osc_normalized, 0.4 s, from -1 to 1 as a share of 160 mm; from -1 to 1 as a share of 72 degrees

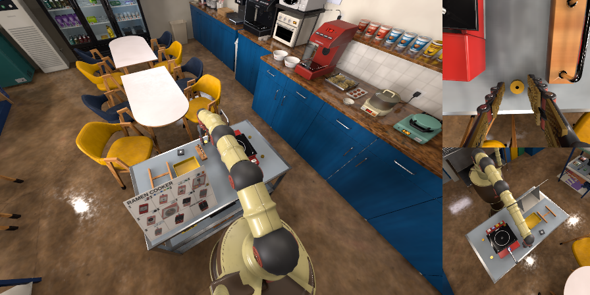R 855 20 24, 0 0 -100, -19 98 0, 44. Base. Head -19 53. Camera 54 168 1013, 56 -20 -80, -33 -95 0

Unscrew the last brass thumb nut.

[-0.030, -0.002, 0.366, -0.002, -0.001, -0.323, 0.33, 0.000, 0.000, 0.000, 0.000, 0.000]
